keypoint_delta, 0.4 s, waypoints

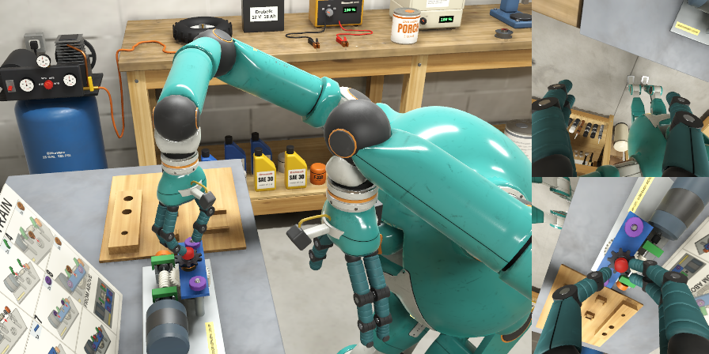R -143 609 813, 0 100 0, -71 -1 -70, 24, tips 0 -21 146, 12 20 147, -12 20 146. L 98 513 565, 0 100 0, -41 0 91, 126, tips 0 75 145, 12 -74 147, -12 -74 147. Base. Camera 742, 0 51 86, 100 1 0

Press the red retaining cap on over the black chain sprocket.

R501500499494500495505500506t500504500i500495500m500497500 L500500500
